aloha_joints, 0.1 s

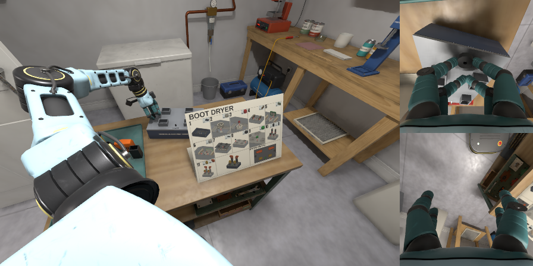R joints -11 131 25 119 -49 79 129, 381 -260 314, 0 0 -100, 0 100 0, 112, tips 19 -66 131, 19 66 131, -19 66 131, -19 -66 131. L joints 5 98 -31 71 -58 61 25, 389 619 100, 21 -15 -96, 56 83 -1, 21, tips 19 16 130, 19 -20 131, -19 -5 128, -19 5 129. Torso joints 704. Base. Head 42 48. Camera 110 53 603, 50 45 -74, 67 -74 0
[0.083, 1.708, -0.541, 1.244, -1.014, 1.069, 0.437, 0.18, 0.019, 0.016, 0.130, 0.019, -0.020, 0.131, -0.019, -0.005, 0.128, -0.019, 0.005, 0.129, -0.189, 2.294, 0.442, 2.084, -0.862, 1.375, 2.249, 1.00, 0.019, -0.066, 0.131, 0.019, 0.066, 0.131, -0.019, 0.066, 0.131, -0.019, -0.066, 0.131, 0.704, 0.000, 0.000, 0.000, 0.734, 0.839]

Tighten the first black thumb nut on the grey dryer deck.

[0.099, 1.646, -0.476, 1.186, -1.076, 1.182, 0.211, 0.05, 0.018, -0.002, 0.121, 0.019, 0.011, 0.115, -0.019, 0.019, 0.113, -0.019, -0.019, 0.113, -0.189, 2.296, 0.443, 2.084, -0.861, 1.375, 2.250, 1.00, 0.019, -0.066, 0.131, 0.019, 0.066, 0.131, -0.019, 0.066, 0.131, -0.019, -0.066, 0.131, 0.704, 0.000, 0.000, 0.000, 0.734, 0.839]
